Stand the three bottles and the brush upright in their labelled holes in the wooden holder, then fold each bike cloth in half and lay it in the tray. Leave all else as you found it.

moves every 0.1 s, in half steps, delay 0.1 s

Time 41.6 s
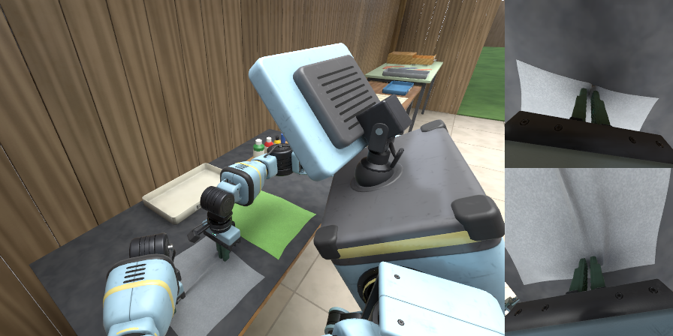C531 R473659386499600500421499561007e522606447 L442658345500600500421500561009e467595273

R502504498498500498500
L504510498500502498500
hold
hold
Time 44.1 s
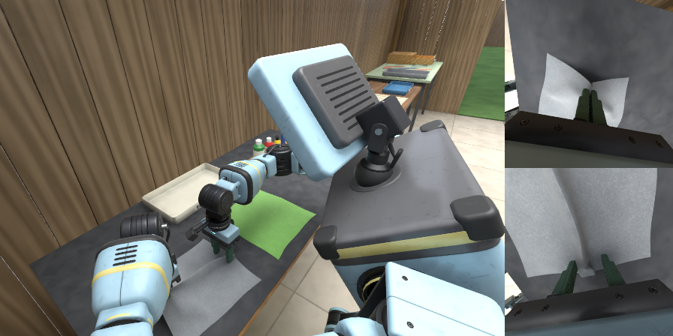C531 R473659385500600500421500561045e521606446 L442643345500600500421500562002e468588272

R500516500
R500510500500500500490
R500510500500500500490
R500510498498500500490
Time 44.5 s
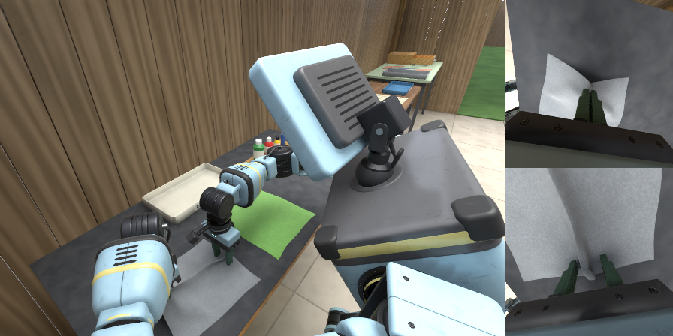C531 R473659385499600501421499562036e521607446 L442643345500600500421500562002e468588272

R502510498498500498490
R500512496498500498490
R500512496498500498490
R501510494498500500490
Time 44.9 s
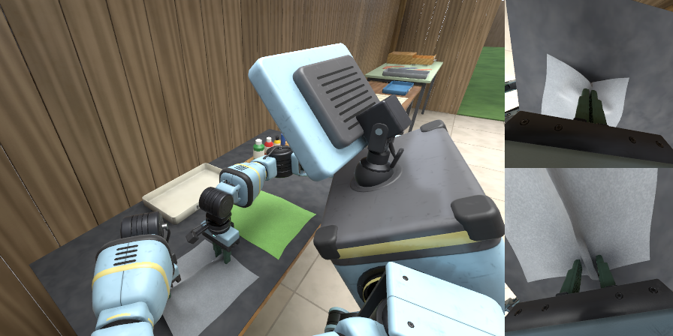C531 R472659385499600501421499562022e521607446 L442643345500600500421500562002e468588272

R503510494498498498490
R503510494498498498491
R502508496498500500493
R502508496498500500495
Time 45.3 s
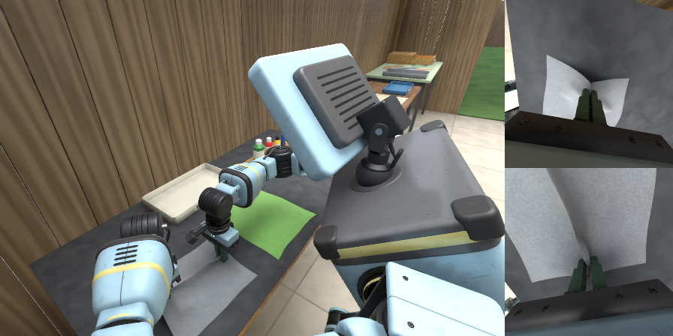C531 R472659385499600500421499561005e521607446 L442643345500600500421500562002e468588272

hold
hold
R502486498 L498488500
R502462498500500498490e498474502 L498474500
R500436500e496462500 L500464500
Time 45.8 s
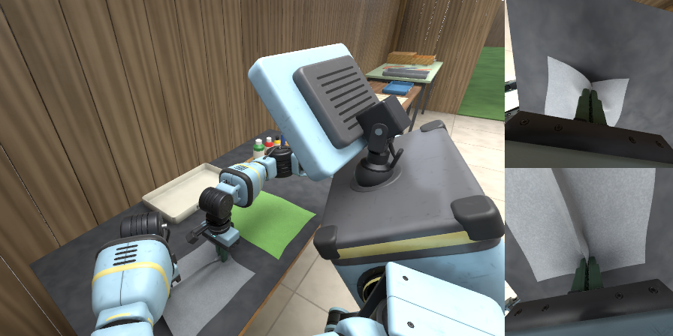C531 R473657385500600500421500561002e521605446 L442641345500600500421500562002e468587272

R502422502500502500500e496458500 L500458498
R502416502e498454502 L496452498
R502414502 L496450500
R502414502500500498500 L496450500500502500500
